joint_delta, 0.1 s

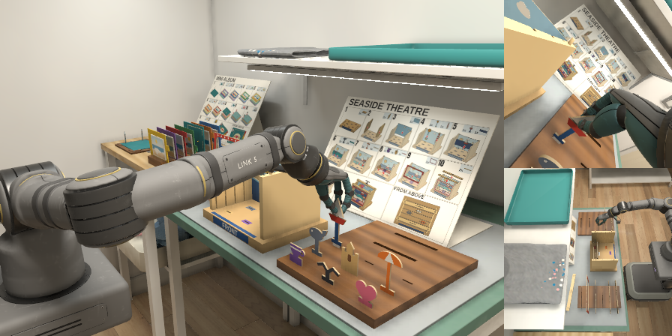R joints 86 80 95 97 -93 44 17, 569 -209 108, 23 0 -97, 97 0 23, 0, tips 13 36 103, 17 47 106, 3 47 105. Torso joints 473. Base. Camera -33 -779 445, 55 78 -29, 81 -58 -2

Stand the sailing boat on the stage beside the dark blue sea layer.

R499490512494515511494500t501511495i500492497m500496498
